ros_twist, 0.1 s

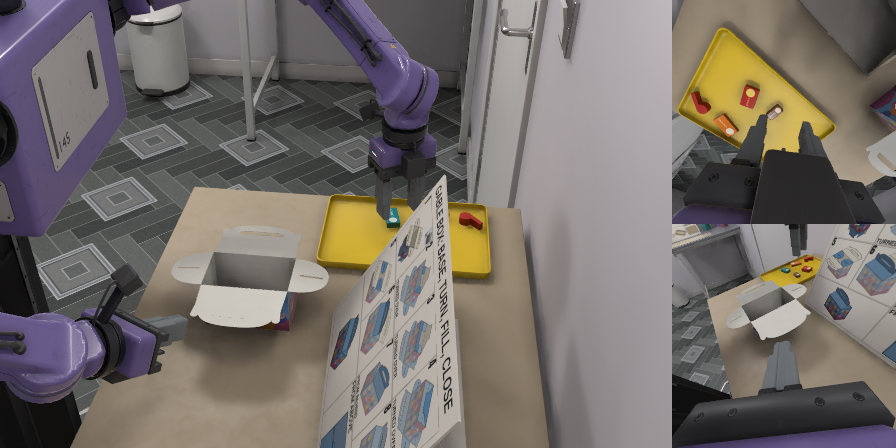R 310 -223 141, 37 79 -50, 91 -42 0, 0. L 574 125 113, -1 -1 -100, -86 -51 1, 45. Base. Camera 601 -916 837, -10 80 -59, 99 12 0

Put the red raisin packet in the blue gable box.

right_twist: {linear: {x: 0.000, y: 0.000, z: 0.000}, angular: {x: 0.00, y: 0.00, z: 0.00}}
right_gripper: {position: 0.000}
left_twist: {linear: {x: 0.114, y: 0.067, z: -0.071}, angular: {x: 0.00, y: 0.01, z: -0.39}}
left_gripper: {position: 0.046}
cmd_vel: {linear: {x: 0.000, y: 0.000}, angular: {z: 0.00}}
